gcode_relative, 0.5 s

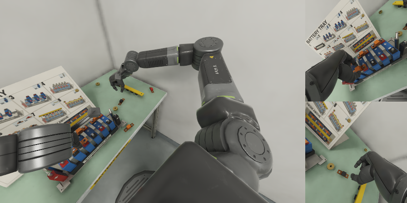R 559 -230 107, 0 0 -100, 88 48 1, 11, tips 15 28 125, 15 66 126, 6 44 74, -10 40 66, -21 39 60. L 365 48 130, 0 -1 -100, -97 -25 0, 5, tips 15 -33 124, 16 -60 125, 6 -44 64, -10 -41 57, -22 -41 52. Base. Head -42 45. Camera 85 -55 530, 48 -47 -74, -67 -74 4

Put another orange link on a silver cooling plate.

T1 G91 G1 X0.4 Y0.0 Z-0.3 A0.0 B0.0 C0.0 S11.6
T2 G91 G1 X2.6 Y6.4 Z-7.7 A0.3 B0.3 C0.4 S0.0
T2 M100 (middle) 0.1 -1.0 -0.5
T2 M100 (ring) 0.4 -2.4 -1.5
T2 M100 (little) -0.4 -1.2 -1.0
